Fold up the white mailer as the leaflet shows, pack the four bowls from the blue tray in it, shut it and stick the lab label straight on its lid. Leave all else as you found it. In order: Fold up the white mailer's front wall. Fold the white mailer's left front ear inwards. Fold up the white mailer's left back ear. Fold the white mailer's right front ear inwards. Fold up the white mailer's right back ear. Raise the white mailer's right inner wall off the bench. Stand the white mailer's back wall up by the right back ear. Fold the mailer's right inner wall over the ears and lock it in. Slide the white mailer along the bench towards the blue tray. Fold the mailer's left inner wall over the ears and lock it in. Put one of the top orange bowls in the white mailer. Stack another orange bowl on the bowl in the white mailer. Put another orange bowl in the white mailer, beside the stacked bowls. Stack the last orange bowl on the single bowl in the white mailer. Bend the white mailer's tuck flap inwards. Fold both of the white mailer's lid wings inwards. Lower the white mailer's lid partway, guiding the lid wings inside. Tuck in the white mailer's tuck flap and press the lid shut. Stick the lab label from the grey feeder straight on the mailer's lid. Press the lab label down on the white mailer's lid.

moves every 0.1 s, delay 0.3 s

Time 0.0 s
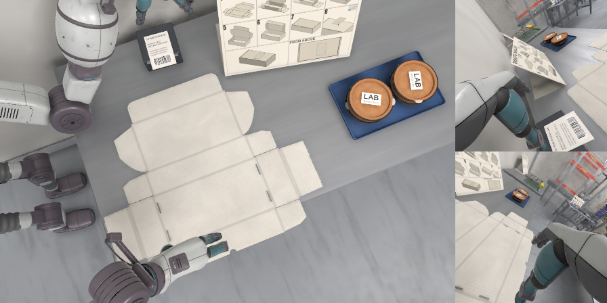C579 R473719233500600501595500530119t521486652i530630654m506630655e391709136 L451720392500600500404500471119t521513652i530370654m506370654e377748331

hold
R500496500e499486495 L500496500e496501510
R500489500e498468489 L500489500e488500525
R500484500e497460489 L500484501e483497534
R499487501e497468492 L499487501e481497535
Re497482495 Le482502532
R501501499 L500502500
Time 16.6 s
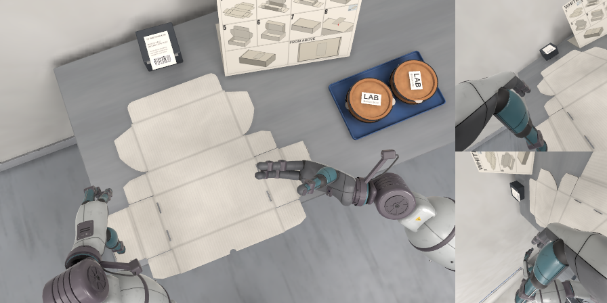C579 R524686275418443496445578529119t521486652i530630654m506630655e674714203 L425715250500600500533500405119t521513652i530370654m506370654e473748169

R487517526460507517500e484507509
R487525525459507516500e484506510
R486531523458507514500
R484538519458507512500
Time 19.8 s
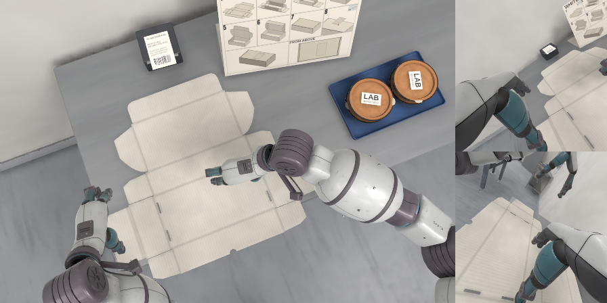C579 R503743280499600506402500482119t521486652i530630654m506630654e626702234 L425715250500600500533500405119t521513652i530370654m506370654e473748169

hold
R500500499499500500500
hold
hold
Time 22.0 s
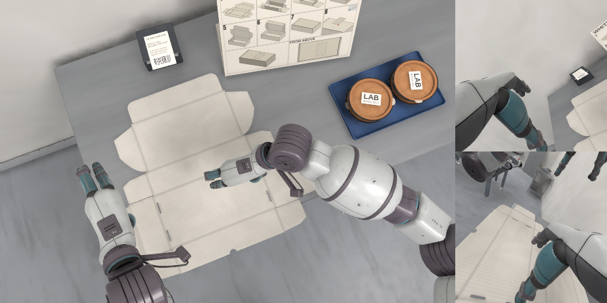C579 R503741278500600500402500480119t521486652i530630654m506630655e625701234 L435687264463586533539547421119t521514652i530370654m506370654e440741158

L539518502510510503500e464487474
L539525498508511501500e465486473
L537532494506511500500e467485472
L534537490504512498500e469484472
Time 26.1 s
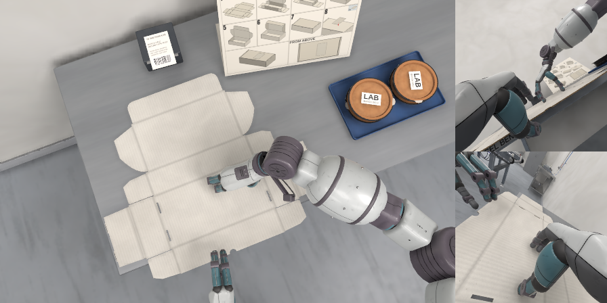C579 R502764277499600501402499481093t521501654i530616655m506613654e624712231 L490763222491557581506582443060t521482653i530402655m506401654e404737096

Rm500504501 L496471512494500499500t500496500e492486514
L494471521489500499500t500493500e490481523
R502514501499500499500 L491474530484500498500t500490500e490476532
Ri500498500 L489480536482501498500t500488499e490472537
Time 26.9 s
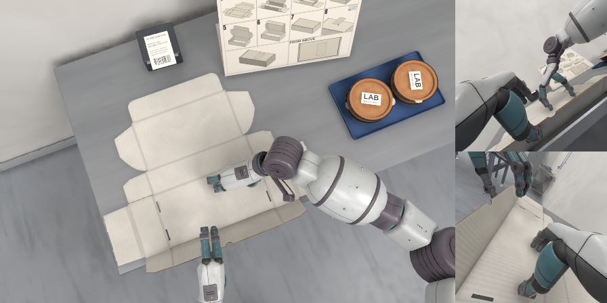C579 R502764277499600501402499481093t521502653i529615654m505614654e624712231 L484746238493576564508565424067t521489653i530401655m506401654e397721114

L490517536483507498500e502478531
Ri500501500m501503501 L494512524490504499500
Rt500502500i500498500m500499500 L498505509495503500500
Rt500508500i500495500m500497500 L501494493493508501500t501494500
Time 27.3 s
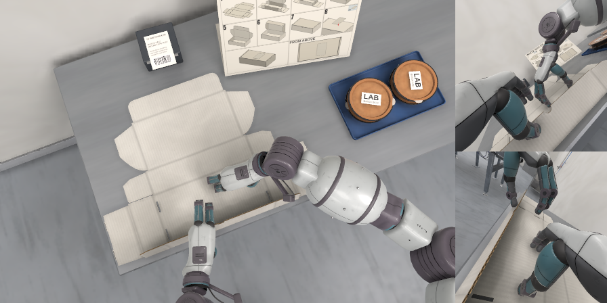C579 R502764277499600501402499481093t521501654i529615655m506614654e624712230 L480748253499592540501540408060t520481653i530401655m506401654e396709129

Rt500512500i500492500m500496500 L502487482487515502500
L501483476484519502500t499497500
Rt501509501i500494501m501497501 L498485474485520502500t499499500
Rt501506500i500497500m501498500 L489489470491522500500t498501500
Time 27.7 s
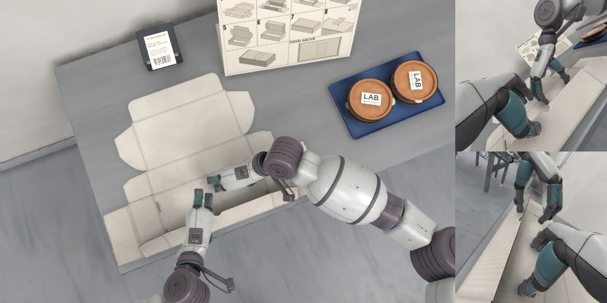C579 R502764277499600501402499481093t521501654i529614655m505614654e624712231 L480748253501596528492528404057t523478653i530401655m506401654e394701131

Rt501504500i501498500m500499500 L481494466498524498500t499504500
Rt500502500i500499500 L475497464502525497500t499505500e481477451
Rt500501500i501500500m500500501 L473500464502524496500t500505500
Ri500501500 L472500467502523496500t500503500
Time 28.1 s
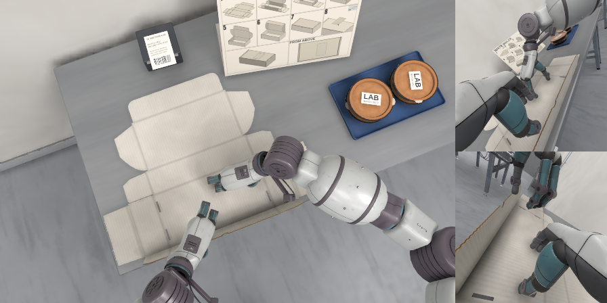C579 R502764277499600500402499481090t521503653i529612655m506614654e624711231 L479742242503599512466512407056t522477653i530401655m506401654e389691127

Rt501500500 L473502468502523496500
L481502478502516497500
L491502491500507498500
Ri501502500
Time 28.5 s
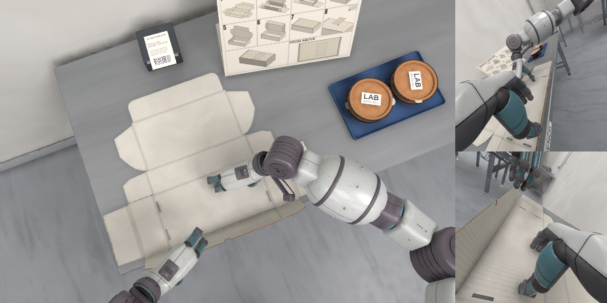C579 R502764277499600500402499481090t521503653i529612654m505614654e624712231 L468740225512598514434519428061t521483653i530401655m506401654e382682103

Rt501500500m501501500
L499502502499500500500
hold
L496504500501500498500
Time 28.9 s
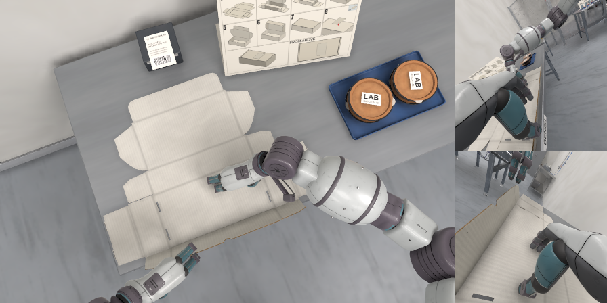C579 R502764277499600500402499481090t521503653i529612655m506614654e624712231 L465740221516598514427521435061t521483653i530401655m506401654e382682100

L488510498507501492500
L480516496512501486500
Rt500499500 L477517495513500485500
L479516496511499487500e502513473
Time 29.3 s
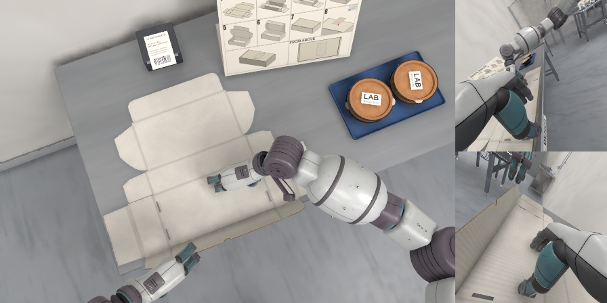C579 R502764277499600500402499481090t521503653i530613654m506614654e624712231 L464741220517598514427522435061t521483653i530401655m506401654e382682099

L482516497510500488500e503514479
L483516498510500488500e505520482
L482516497511500487500e507524483
L482515498511500487500
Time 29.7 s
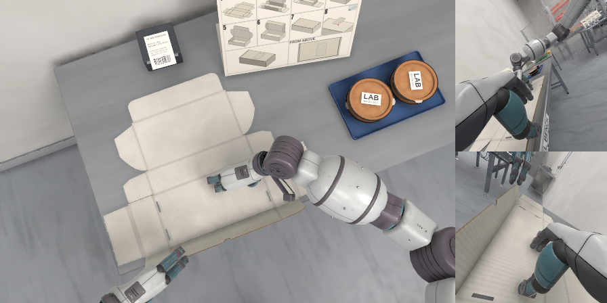C579 R502764277499600500402499481090t521503653i530613654m506614654e624712231 L457746219535589530433546442061t521483653i530401655m506401654e382688086

L482505512509500490500e509530499
L483494529506501493500e511537514
L491488541503503496500e513540528
L502488543501504498500e515539537
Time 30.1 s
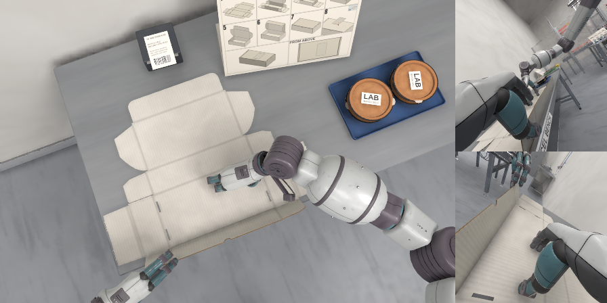C579 R502764277499600500402499481090t521503653i530613654m506614654e624712230 L449751218551574544444567451061t521483653i530401655m506401654e385700080

L517489540500505500500t499500500e518538539
L529493534500505500500
L539499521500505500500t498499500
L543505508500506500500
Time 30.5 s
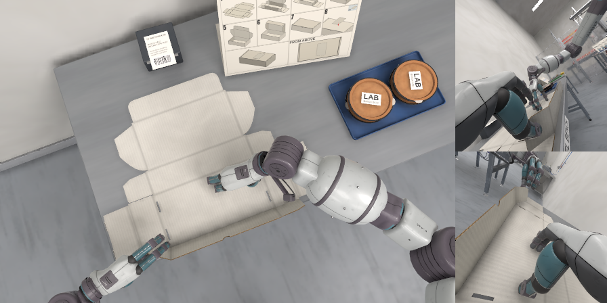C579 R502764277499600500402499481091t521503653i529613654m506614654e624712231 L447747231557569545446572457062t522484653i530401655m506401654e390712089

L542509494500506500500t499498500
L536513484500505500500e503506497
L515508500500503501500e501501507
L489499528499501503500t501499500e502497527
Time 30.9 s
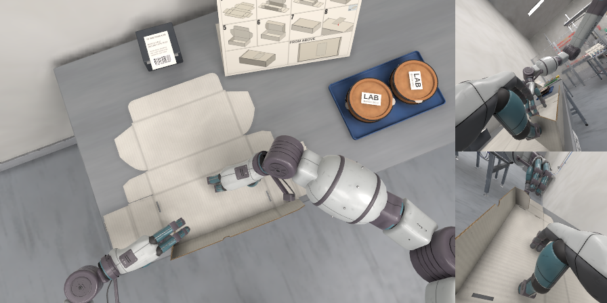C579 R502764277499600500402499481091t521503653i530613654m506614654e624711231 L462745240560570539442572461063t520484653i530401655m506401654e395722102

L473493545497500505500e502490541
L468492546495500507500t501500500e501484542
L477494531496500505500e501486529
Le500493511
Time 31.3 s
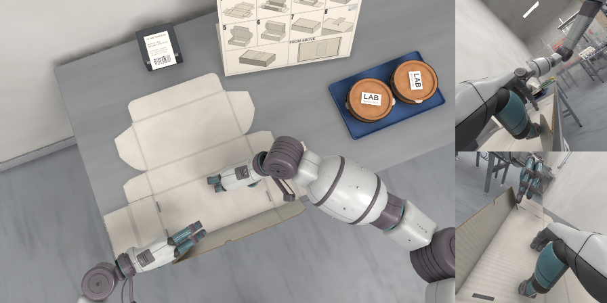C579 R502764277499600500402499481091t521503653i529613654m506614654e624712231 L467747244560572536438570464061t520483653i530401655m506401654e397722111

hold
L499502500500499501500
hold
hold
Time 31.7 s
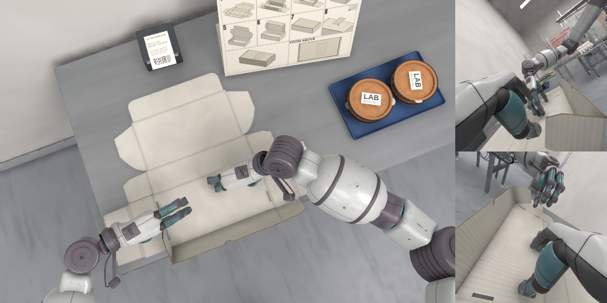C579 R502764277499600500402499481091t521503653i530613654m506614654e624711231 L460745254556576533434565461061t521483653i530401655m506401654e397718119

hold
L489499520498500502500t500502500i500499500m500499500
L477497537497499504500t500505500i500495500m500495500
L467499540497499505500t500509500i500492500m500492500
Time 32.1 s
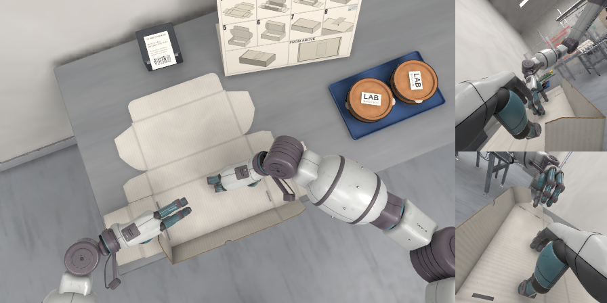C579 R502764277499600500402499481091t521503653i529613654m506614654e624711231 L460745254555577533434564461061t521483653i530401655m506401654e397718118

L460506531497499505500t500511500i500490500m500490500e505487529
L454510521497498505500t500511500i500490500m500489500
L452512513498498504500i500493500
L451515510498499504500i500496500
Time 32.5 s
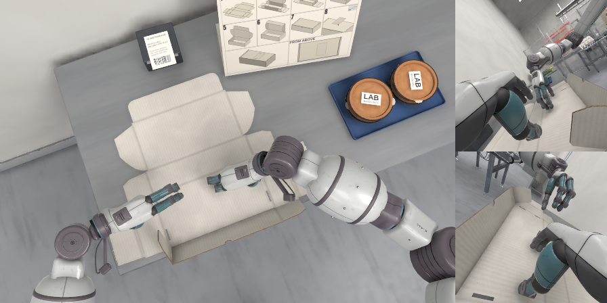C579 R502764277499600500402499481091t521503653i530613654m506614654e624711231 L449745266551580531431559458074t521489653i530394655m506395654e400714132

L454516509498499504500e505492517
L471517507e504495512
L489518503
L500520501
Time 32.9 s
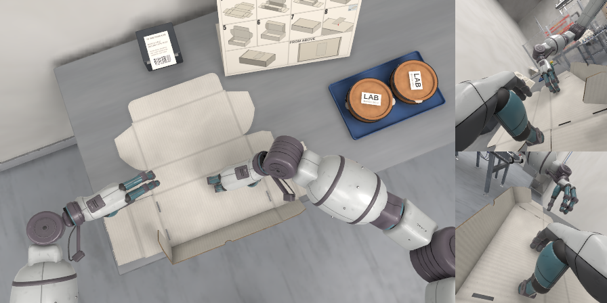C579 R502764277499600500402499481091t521503653i529613654m506614654e624712231 L429750271546584529429555455092t521498653i530386655m506386654e402712139

L500518502
L500512501
L500507501
Lt501503500
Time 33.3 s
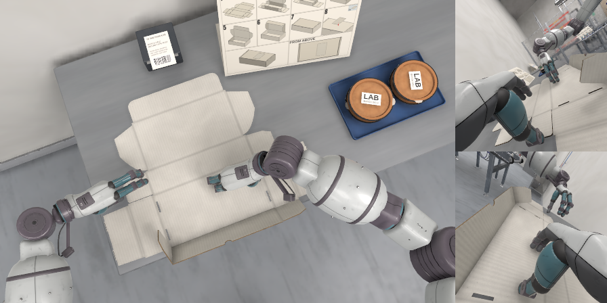C579 R502764277499600500402499481091t521503653i529613654m506614654e624712231 L424756272545585529429553455092t521498653i530386655m506385654e403713141

hold
L501506502t501505499
L507505504
L513504506t501506499
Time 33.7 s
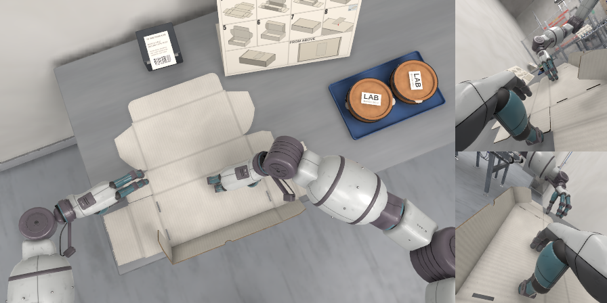C579 R502764277499600500402499481091t521503653i529613654m506614654e624712231 L423757272544585528428552454090t521496654i530386655m506385654e404713141

L517504507
L516503507
L511497505
L508491504t502498501e498496500
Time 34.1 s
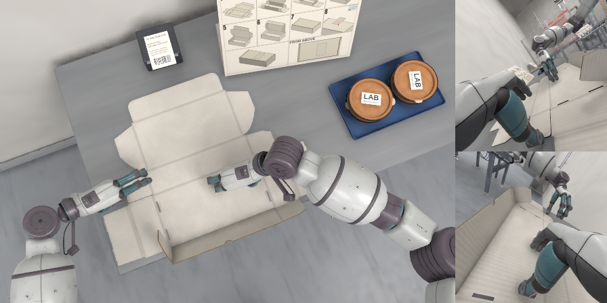C579 R502764277499600500402499481091t521503653i529613654m506614654e624712231 L427757273543586528428552454094t521500653i530386655m506385654e404714142

L507483504t503494501
L509479504t504492501
L512480505t504489502
L514482507t505487502
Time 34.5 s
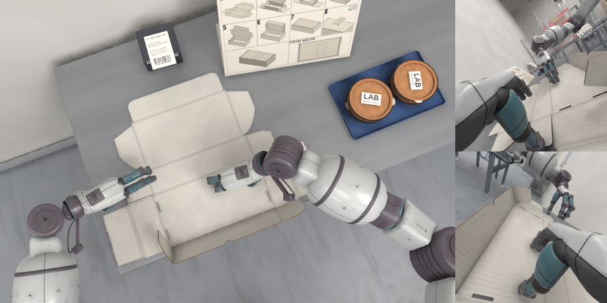C579 R502764277499600500402499481091t521502653i529612654m506614654e624712231 L429754274543586528428552454102t520508652i530386655m506385654e404713142

L518484508t505485502
L520487509t505484502
L523491509t505482502e502499504
L521496509t505482502
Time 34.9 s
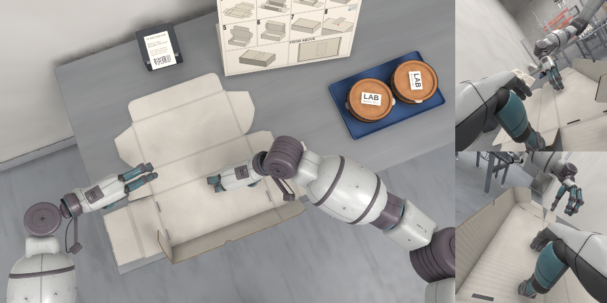C579 R502764277499600500402499481091t521502653i529612654m506614654e624712230 L433744276543586528427551454101t520507652i530386655m506385654e402709142

L499501501502500494500t505483501
L474508493503500492500
L460516489504499491500t503498500
L462523489505500492500t499506500e502514493
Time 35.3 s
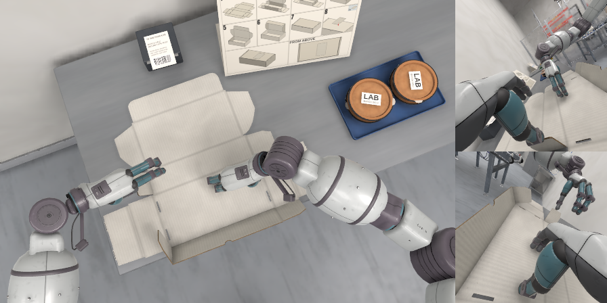C579 R502764277499600500402499481091t521503653i529613654m506615654e624711230 L438739277543586528427552454084t523490654i530385655m506385654e402707143

L473534492504500493500t497510500e506516498
L486539497503500494500t497510500e511518503
L507528504502500495500e513517506
L521509510502500496500e510512504
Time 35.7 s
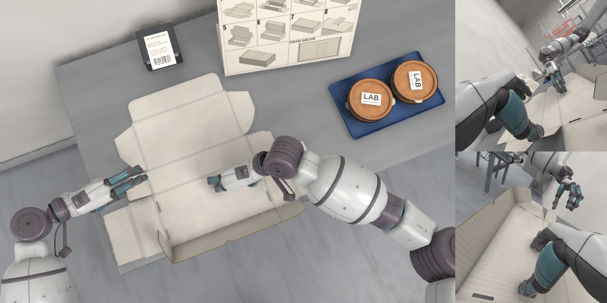C579 R502764277499600500402499481091t521503653i529613654m506614654e624712231 L424747272552579534434562458087t524493654i530385655m506385654e403713140

L525488512502500497500e505505502
L521476510502500497500t499500500e499499500
L524474511501500499500e497494501
L531482513498500503500
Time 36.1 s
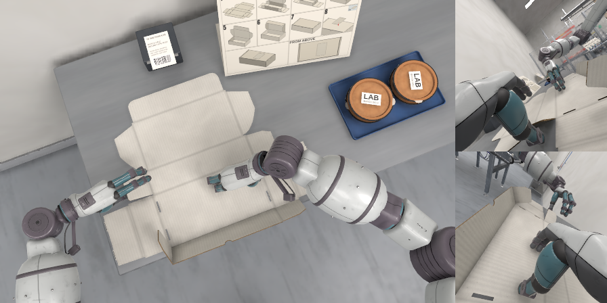C579 R502764277499600500402499481091t521503653i530613654m506614654e624712231 L430752275557574536438567460093t522499654i530385655m506385654e407718142

L536491516497500506500
L537502516496500507500
L535513516495500507500t500499499e506494514
L533519515494500508500
